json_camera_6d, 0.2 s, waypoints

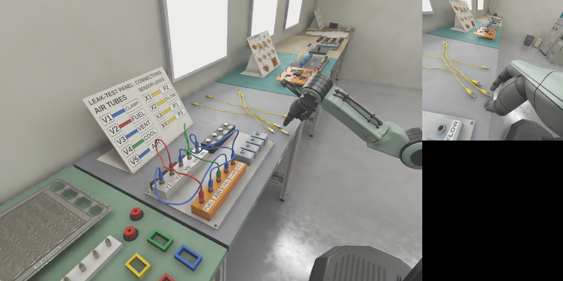R 323 -85 961, -29 62 73, 66 -42 62, 17, tips 19 31 149, 20 81 150, 8 53 89, -13 48 80. Base. Camera 1410, -2 -84 -55
{"arm": {"position": [0.323, -0.085, 0.961], "rotation": [-0.693, -0.663, 0.283, 0.659, -0.423, 0.622], "gripper": 0.017, "thumb": [0.019, 0.031, 0.149], "index": [0.020, 0.081, 0.150], "middle": [0.008, 0.053, 0.089], "ring": [-0.013, 0.048, 0.080]}, "base": [0.000, 0.000, 0.000]}

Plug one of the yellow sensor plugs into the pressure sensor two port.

{"arm": {"position": [0.333, -0.074, 0.989], "rotation": [-0.626, -0.661, 0.413, 0.755, -0.381, 0.534], "gripper": 0.017, "thumb": [0.020, 0.031, 0.149], "index": [0.020, 0.082, 0.150], "middle": [0.008, 0.053, 0.088], "ring": [-0.013, 0.049, 0.079]}, "base": [0.000, 0.000, 0.000]}
